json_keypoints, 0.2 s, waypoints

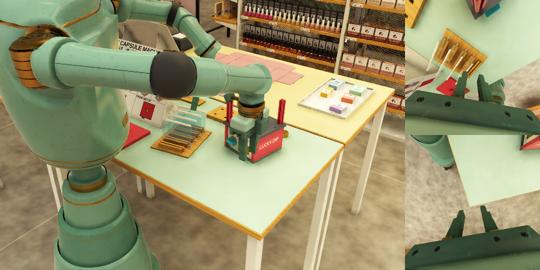R 507 -130 223, 0 0 -100, 61 80 0, 37. L 337 218 184, -22 0 -98, -2 -100 0, 24. Base. Camera 437 -1048 831, -5 85 -52, 100 5 0
{"right": {"points": [507.0, -130.2, 342.5, 490.0, -152.9, 222.6, 524.2, -107.9, 222.5]}, "left": {"points": [363.5, 217.2, 301.6, 336.9, 195.8, 184.5, 337.8, 239.3, 184.4]}, "base": [0.0, 0.0, 0.000]}

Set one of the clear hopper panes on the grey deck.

{"right": {"points": [507.0, -130.4, 342.3, 490.0, -153.1, 222.4, 524.3, -108.1, 222.3]}, "left": {"points": [312.0, 223.8, 262.9, 275.0, 216.5, 146.9, 292.2, 256.6, 147.1]}, "base": [-0.1, 0.1, 0.000]}
